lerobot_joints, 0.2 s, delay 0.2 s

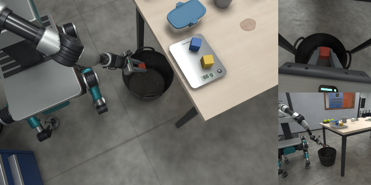R joints -43 117 31 63 -18 -31 139, 198 553 372, 12 68 -72, 99 -17 0, 39. Torso joints 144. Camera 676 301 1520, -28 13 -95, 43 90 0
{"j1.pos": -43.0, "j2.pos": 117.3, "j3.pos": 30.5, "j4.pos": 63.4, "j5.pos": -18.5, "j6.pos": -31.1, "j7.pos": 139.4, "grip.pos": 30, "t1.pos": 143.6}

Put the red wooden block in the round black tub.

{"j1.pos": -43.3, "j2.pos": 118.6, "j3.pos": 30.8, "j4.pos": 61.4, "j5.pos": -19.5, "j6.pos": -30.4, "j7.pos": 140.0, "grip.pos": 0, "t1.pos": 108.7}
